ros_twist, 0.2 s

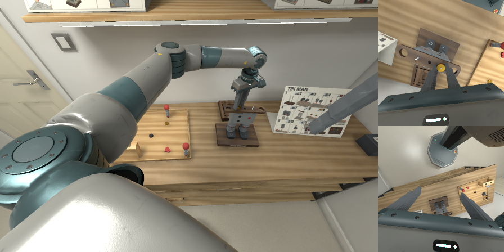R 409 -108 1360, -4 19 -98, -26 95 20, 128. L 739 178 1035, 0 0 -100, -90 45 0, 26. Base. Head 36 51. Camera 118 45 1583, 50 37 -78, 59 -81 0

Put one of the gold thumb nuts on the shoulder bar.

right_twist: {linear: {x: 0.000, y: 0.000, z: 0.000}, angular: {x: 0.00, y: 0.00, z: 0.00}}
right_gripper: {position: 0.128}
left_twist: {linear: {x: 0.000, y: 0.000, z: 0.000}, angular: {x: 0.00, y: 0.00, z: -2.09}}
left_gripper: {position: 0.017}
cmd_vel: {linear: {x: 0.000, y: 0.000}, angular: {z: 0.00}}
head: {pan: 0.00, tilt: 0.00}
